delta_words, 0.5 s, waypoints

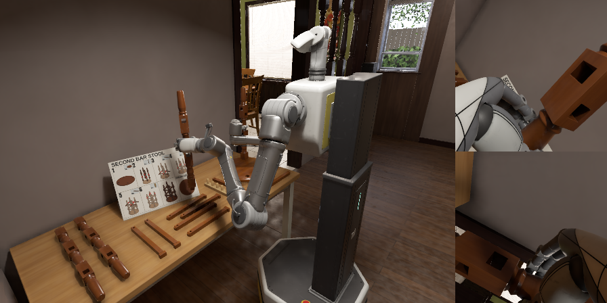R 88 535 1714, 69 18 70, -72 0 70, 28, tips 15 27 134, 25 72 135, 7 72 135, -11 72 131. L -225 446 1214, -21 26 94, 98 0 21, 28, tips 14 -26 134, 24 -69 135, 7 -71 135, -11 -71 131. Base. Camera 1411, -2 39 92, 100 4 0

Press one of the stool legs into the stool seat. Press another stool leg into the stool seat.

R left 1 near 2 tipaway 0 open 7t499495500i500505500m500506500r500505500 L up 1 near 1 close 15t495471491i498516494m500509497r500503499 B500500500
